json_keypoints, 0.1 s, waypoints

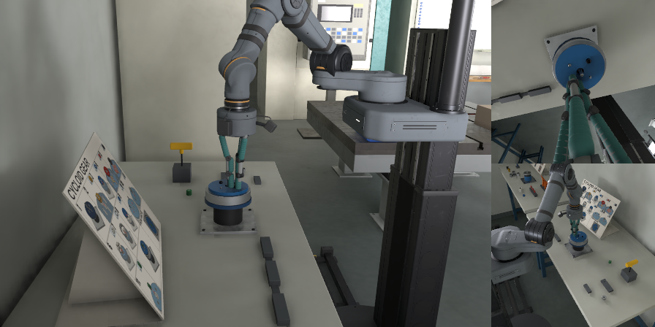R 502 195 122, 0 0 -100, 49 -87 0, 9. Base. Camera 558 1329 532, -7 -95 -30, -100 7 2
{"arm": {"points": [501.2, 194.7, 242.2, 494.5, 207.0, 122.1, 508.6, 182.1, 122.2]}, "base": [0.0, 0.0, 0.000]}

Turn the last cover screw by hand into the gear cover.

{"arm": {"points": [501.2, 195.6, 243.0, 498.0, 208.4, 123.0, 504.5, 182.4, 123.1]}, "base": [0.0, 0.5, 0.000]}
